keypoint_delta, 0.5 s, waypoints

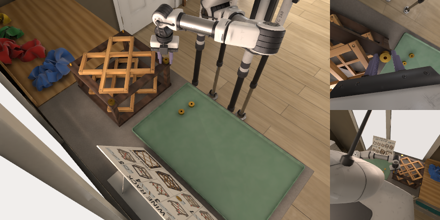R -28 760 751, 0 100 0, 99 0 -11, 35. Base. Camera 934, -3 84 54, 100 4 0

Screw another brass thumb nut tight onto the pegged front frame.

R500500500528500445471500555
